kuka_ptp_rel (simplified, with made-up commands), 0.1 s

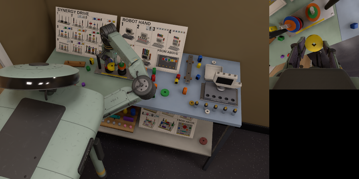R joints 67 110 -72 111 -64 99 -106, 643 -48 152, 0 0 -100, -43 -90 0, 54. Torso joints 576. Base. Camera -271 -419 1175, 60 15 -79, 25 -97 0

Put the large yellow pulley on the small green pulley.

PTP_REL {A1 -1.03, A2 1.06, A3 -0.81, A4 -3.45, A5 0.35, A6 0.42, A7 1.47}
GRIP(45.1)
